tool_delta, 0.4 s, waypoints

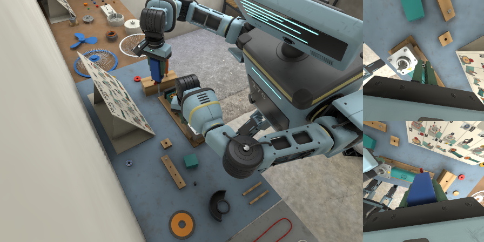R -83 583 687, 0 100 0, -89 0 45, 42. L 35 732 538, 0 100 0, -97 0 24, 8. Base. Camera 861, 2 81 59, 100 -3 0

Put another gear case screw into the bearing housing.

R500500499500500500490 L464488517500500500497 B500500500
